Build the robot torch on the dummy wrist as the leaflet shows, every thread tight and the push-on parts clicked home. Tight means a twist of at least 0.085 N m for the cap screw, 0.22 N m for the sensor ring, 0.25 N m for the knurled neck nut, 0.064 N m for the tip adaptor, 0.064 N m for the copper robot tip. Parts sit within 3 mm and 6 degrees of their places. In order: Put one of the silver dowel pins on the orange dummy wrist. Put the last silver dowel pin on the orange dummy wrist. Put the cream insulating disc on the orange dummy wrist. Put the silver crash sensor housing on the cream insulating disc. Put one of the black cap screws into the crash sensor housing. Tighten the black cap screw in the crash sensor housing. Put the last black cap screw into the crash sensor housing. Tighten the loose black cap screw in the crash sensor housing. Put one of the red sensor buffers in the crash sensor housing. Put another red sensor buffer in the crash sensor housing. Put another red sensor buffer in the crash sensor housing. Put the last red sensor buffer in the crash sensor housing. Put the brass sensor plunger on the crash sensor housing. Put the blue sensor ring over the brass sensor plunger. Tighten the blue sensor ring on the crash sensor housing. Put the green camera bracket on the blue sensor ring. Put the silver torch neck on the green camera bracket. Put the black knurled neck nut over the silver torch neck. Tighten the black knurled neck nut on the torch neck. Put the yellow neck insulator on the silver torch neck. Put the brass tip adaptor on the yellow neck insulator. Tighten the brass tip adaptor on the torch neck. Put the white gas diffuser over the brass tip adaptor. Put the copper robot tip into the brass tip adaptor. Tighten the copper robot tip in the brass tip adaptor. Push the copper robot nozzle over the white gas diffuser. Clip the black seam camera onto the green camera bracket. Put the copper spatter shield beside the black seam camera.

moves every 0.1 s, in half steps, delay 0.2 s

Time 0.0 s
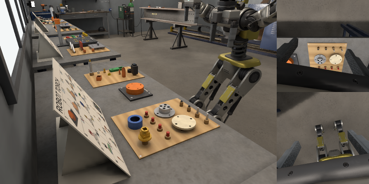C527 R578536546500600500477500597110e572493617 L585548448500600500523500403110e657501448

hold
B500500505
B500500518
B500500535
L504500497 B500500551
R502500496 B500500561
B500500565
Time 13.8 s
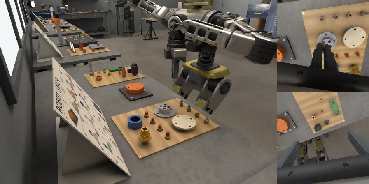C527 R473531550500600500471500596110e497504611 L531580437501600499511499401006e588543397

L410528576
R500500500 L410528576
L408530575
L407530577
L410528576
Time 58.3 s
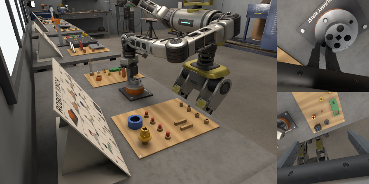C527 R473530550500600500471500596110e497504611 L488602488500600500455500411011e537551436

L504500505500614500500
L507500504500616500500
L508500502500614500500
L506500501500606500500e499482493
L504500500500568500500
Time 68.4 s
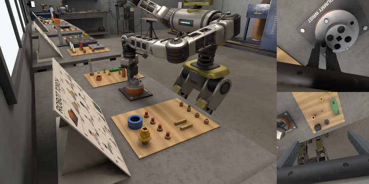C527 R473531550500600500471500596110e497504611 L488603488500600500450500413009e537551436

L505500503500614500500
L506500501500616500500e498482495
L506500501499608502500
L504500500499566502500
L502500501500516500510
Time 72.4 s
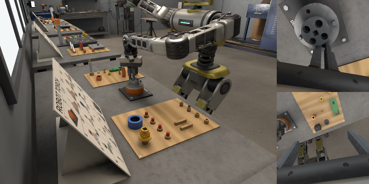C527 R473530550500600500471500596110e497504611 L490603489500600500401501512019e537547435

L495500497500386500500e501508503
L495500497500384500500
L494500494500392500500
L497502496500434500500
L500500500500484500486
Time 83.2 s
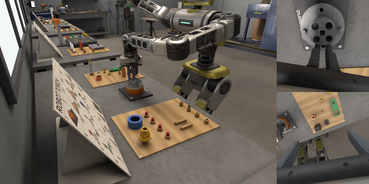C527 R473530550500600500471500596110e497504611 L489602488500600500406500465014e537548435

L498500499501448498500
L500500500500490500486
L502500501499546502500
L504500502500594500500e496482498
L504500502500614500500
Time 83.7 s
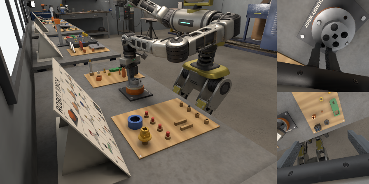C527 R473531550500600500471500596110e497504611 L489602488500600500430500429008e538550435

L504500500500610500500
L503500499500568500500
L500500500500524500510
L500500500500504500507
hold
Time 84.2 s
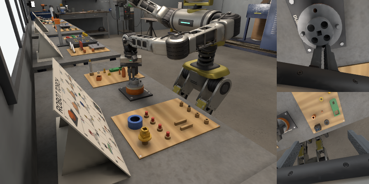C527 R473531550500600500471500596110e497504611 L489602488500600500400500502008e537547434

hold
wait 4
L500502500
hold
hold
hold
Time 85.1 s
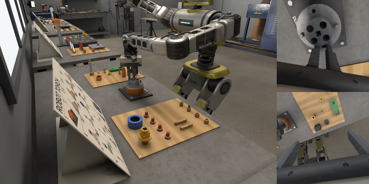C527 R473531550500600500471500596110e497504611 L489603488500600500400500503015e537547434

L498500499500450500500
L496500500500402500500
L496500500500384500500e500510504
L498500499500390500500
L498500499500432500500
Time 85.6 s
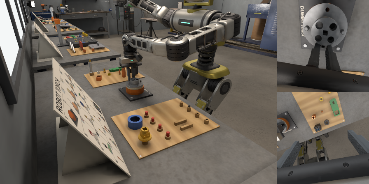C527 R473531550500600500471500596110e497504611 L489603488500600500415500447015e537549435

L500500500500476500486
hold
hold
hold
L500500500500510500500
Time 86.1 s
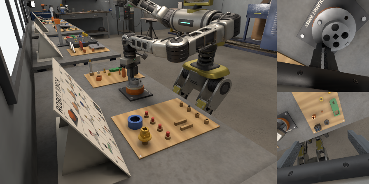C527 R473531550500600500471500596110e497504611 L488603488500600500435500424008e538550435

L502500501500550500500
L504500502500594500500
L504500500500614500500e497484496
L504500500500608500500
L503500499500568500500
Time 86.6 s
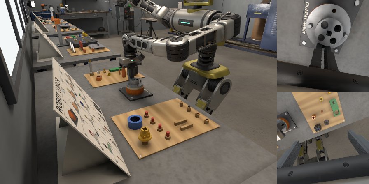C527 R473531550500600500471500596110e497504611 L489603488500600500404500473008e537548434

L501500498500524500510
L500500500500504500507
L500500500
hold
hold
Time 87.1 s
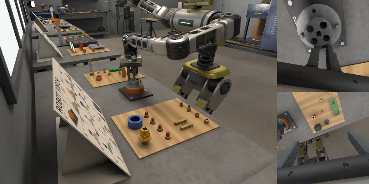C527 R473530550500600500471500596110e497504611 L489603488500600500400500503015e537547434

hold
L498500499500450500500
L496500500500402500500
L496500500498384499500e500506504
L498500499498392499500
L499500497500432500500
L498500499500476500485
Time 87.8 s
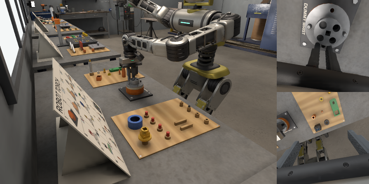C527 R473530550500600500471500596110e497504611 L489603488500600499421500438015e537549435

L498500499500496500500
hold
L500500500
L500500500500508500500
L502500501500550500500
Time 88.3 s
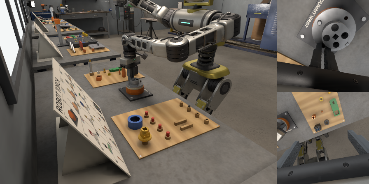C527 R473530550500600500471500596110e497504611 L489603488500600500435500424008e537549435

L504500502500596500500
L504500502500616500500
L504500502500610500500
L502500501500568500500e500488496
L503500499500524500510
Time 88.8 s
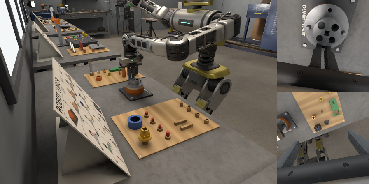C527 R473531550500600500471500596110e497504611 L489603488500600500402500483008e537548435

L500500500500504500507
hold
hold
L500500500
hold
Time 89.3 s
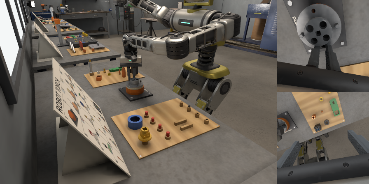C527 R473530550500600500471500596110e497504611 L489603488500600500400500503015e537547434

hold
L500480500
L501458498500500500507
L507436492
L520430481500498500500
L546458454500496500500
L569496429500496500500
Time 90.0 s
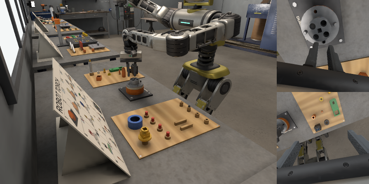C527 R473531550500600500471500596110e497504611 L490592487500600500400500503022e538541431

L580516416500496500500e572508414
L583518416501494498500e582502417
L585518417501494498500e593506423
L585518417499496497500
L583518416498496499500
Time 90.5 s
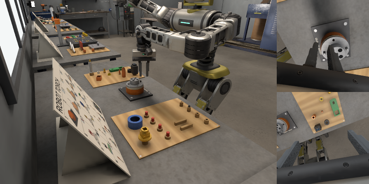C527 R473531550500600500471500596110e497504611 L510592467499600500400499498022e559542409

L583518416500494500500
L583518416501494498500
L583516416499494497500
L583516416
L582518417498496499500
